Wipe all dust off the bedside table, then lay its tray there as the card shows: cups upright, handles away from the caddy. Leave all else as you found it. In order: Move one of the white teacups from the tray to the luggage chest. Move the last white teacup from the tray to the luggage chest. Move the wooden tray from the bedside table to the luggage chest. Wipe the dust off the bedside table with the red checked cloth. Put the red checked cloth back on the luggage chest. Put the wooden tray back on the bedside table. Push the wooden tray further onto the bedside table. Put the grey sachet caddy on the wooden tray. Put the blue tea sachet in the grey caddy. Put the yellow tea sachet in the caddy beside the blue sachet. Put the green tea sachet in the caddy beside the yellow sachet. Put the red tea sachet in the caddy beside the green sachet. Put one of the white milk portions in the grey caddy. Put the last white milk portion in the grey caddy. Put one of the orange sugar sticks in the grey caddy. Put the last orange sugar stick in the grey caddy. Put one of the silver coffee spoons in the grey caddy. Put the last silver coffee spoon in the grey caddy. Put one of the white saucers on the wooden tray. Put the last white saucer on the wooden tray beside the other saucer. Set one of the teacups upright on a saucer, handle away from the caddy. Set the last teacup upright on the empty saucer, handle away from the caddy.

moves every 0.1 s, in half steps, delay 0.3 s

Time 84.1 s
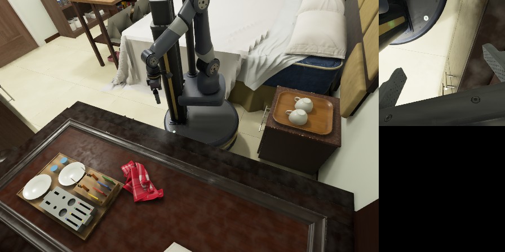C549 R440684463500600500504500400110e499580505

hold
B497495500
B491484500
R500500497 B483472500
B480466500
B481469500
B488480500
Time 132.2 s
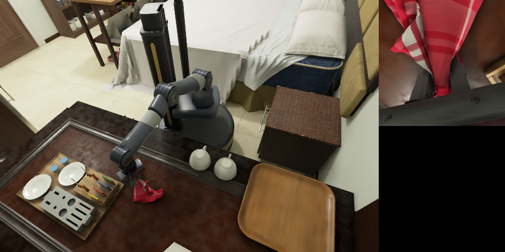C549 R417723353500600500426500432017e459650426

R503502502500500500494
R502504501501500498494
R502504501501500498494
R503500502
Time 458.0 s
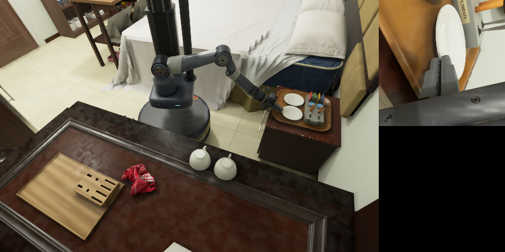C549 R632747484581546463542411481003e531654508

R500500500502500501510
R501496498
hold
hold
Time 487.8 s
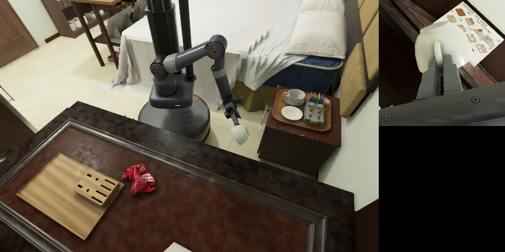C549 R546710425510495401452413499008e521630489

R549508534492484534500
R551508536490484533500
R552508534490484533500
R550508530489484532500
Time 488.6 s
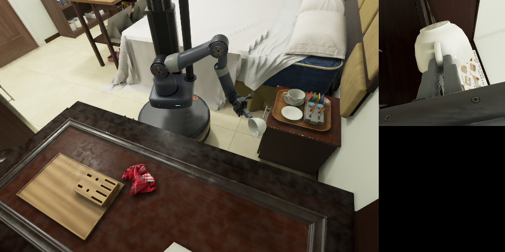C549 R568714439535496406501400504008e525635498

R551508536483482530500
R549510534483482530500
R549508534483484530500
R549508534481484528500
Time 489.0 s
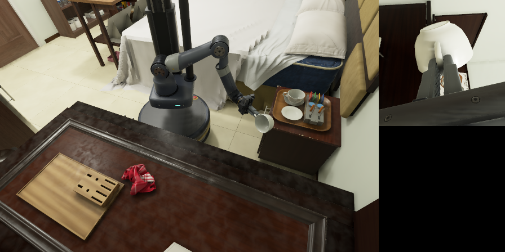C549 R579716447547497412523404516008e526637502

R546508532481484526500
R546508532481484526500
R548508533478482526500
R546508535478482526500
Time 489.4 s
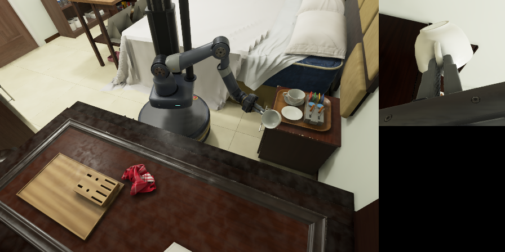C549 R590719454558498419541414532008e528640505

R546510535476482525500
R546508535476484522500
R548510536476484522500
R548510536475484524500
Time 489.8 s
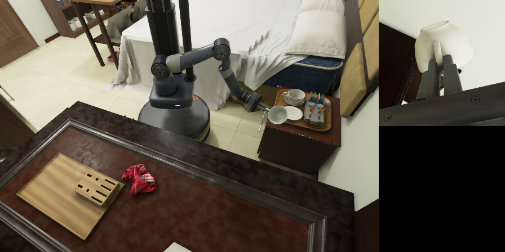C549 R602721463570499428552433552008e529644507

R548510536473482522500
R548510536474482521500
R548508536473482520500
R546506535471482518500
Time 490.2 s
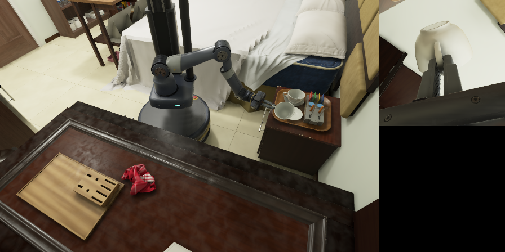C549 R611724469577499436555451567008e530648508

R545508534471482518500
R546506532472484517500
R543510530473484512500
R535516526477486510500
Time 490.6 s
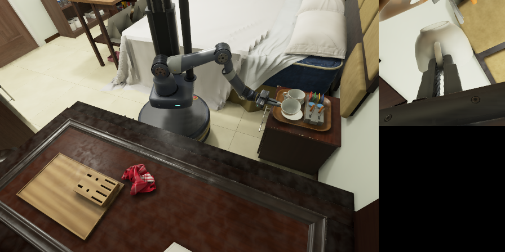C549 R621726477585500447551475582008e531652510

R520524517485492506500
R507528508493496502500
R500520503
hold
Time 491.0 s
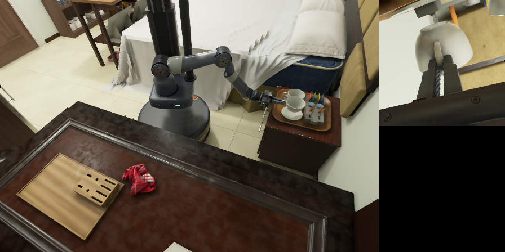C549 R631729484591500458542497591008e532658510

hold
hold
R499514494501500498500
R497528490502500497500
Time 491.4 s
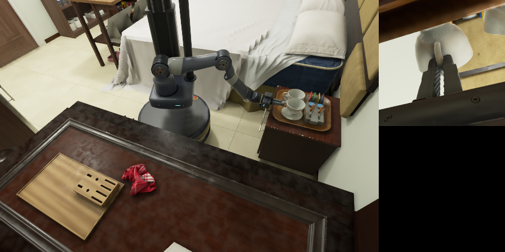C549 R632733485591500459541501591008e532662510

R497532490
R499524494
R500514497
R498506499500500500518
R498502499
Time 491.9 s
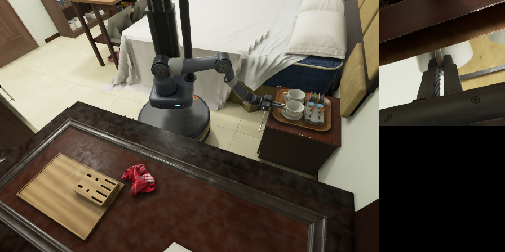C549 R632739484591500459541499591008e532667509

hold
R499502502
R499500502
hold
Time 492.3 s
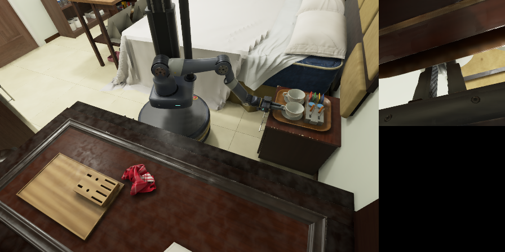C549 R632741483591500459541499591019e532670509

hold
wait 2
R482498507
R465494516
R449486524
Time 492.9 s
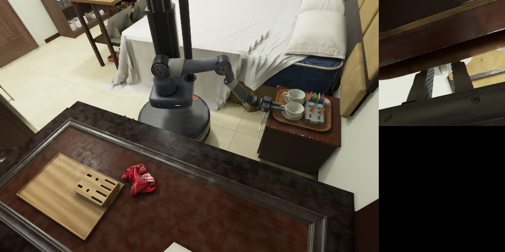C549 R632741484591500459541499591026e532670509

R437474528500500500540
R428456533500500500540
R425440536498502499540
R426424535500502497540
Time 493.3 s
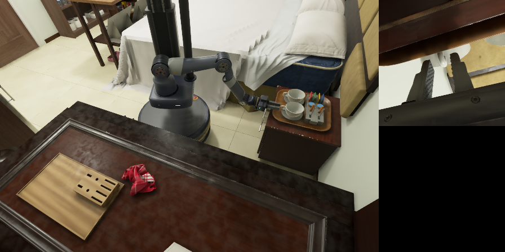C549 R625740487591500459541499591026e532665511

R430416533501500498540
R437418528500500500532
R446430522
R457446518
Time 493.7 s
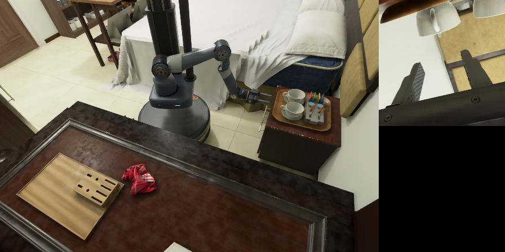C549 R609728494591500459541499591058e530648517

R470462513
R485480506
hold
hold
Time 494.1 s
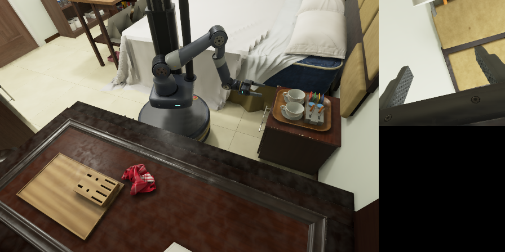C549 R597714499591500459541499591090e524631521

hold
hold
hold
hold
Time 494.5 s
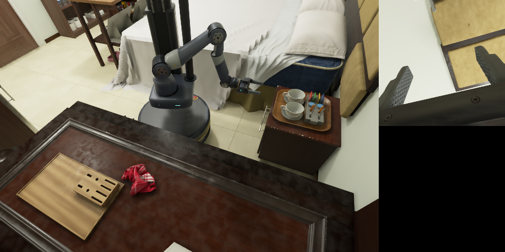C549 R595711500591500459541499591090e523629522

hold
hold
hold
hold
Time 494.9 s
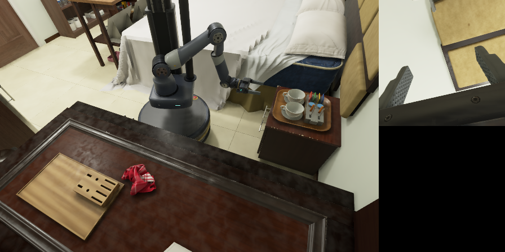C549 R596711500591500459541499591090e523629522

hold
hold
hold
hold
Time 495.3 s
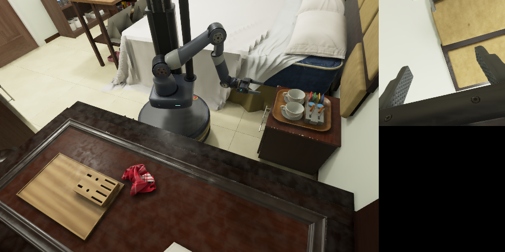C549 R596711500591500459541499591090e523629522

done
